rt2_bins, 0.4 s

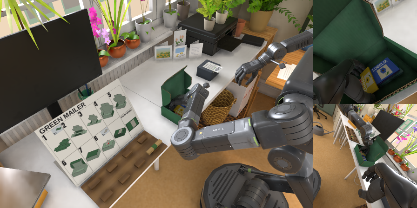R 295 -245 877, 11 13 -99, 64 75 17, 31, tips 15 24 124, 21 70 126, 4 70 125, -13 71 122, -28 72 109. L 499 53 766, 0 0 -100, -100 3 0, 74, tips 15 -1 125, 22 -90 125, 5 -90 125, -12 -85 122, -28 -85 109. Base. Camera 52 760 1609, 48 -54 -69, -76 -65 -2

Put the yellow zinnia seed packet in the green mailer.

0 128 128 128 128 128 128 172 128 128 128 128 128 128 128 128 128 128 128 128 128 128 128 128 128 128 128 128 128 38 128 131 128 128 124 128 128 124 128 128 124 128 128 125 128 128 128 128
